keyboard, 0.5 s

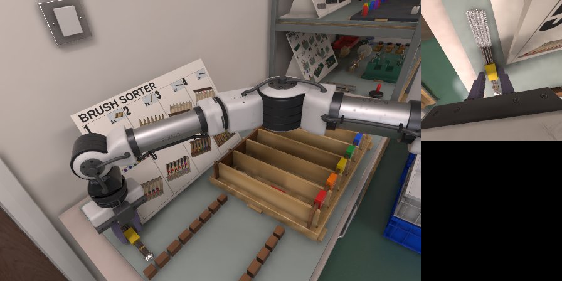R -235 471 332, -1 100 0, 71 0 71, 30. Base. Camera 1308, -6 58 81, 99 10 0

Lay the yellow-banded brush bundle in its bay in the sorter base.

> f8 x30
